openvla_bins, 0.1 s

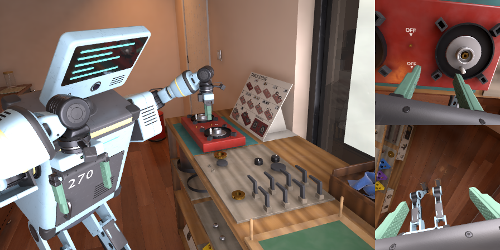R -239 166 696, 8 94 33, -60 31 -74, 110. L 102 -48 1454, 8 94 34, 11 33 -94, 59. Base. Camera 1479, -8 -94 -33

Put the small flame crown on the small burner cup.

128 128 128 128 128 128 255 130 133 112 128 132 130 137 128 128 128
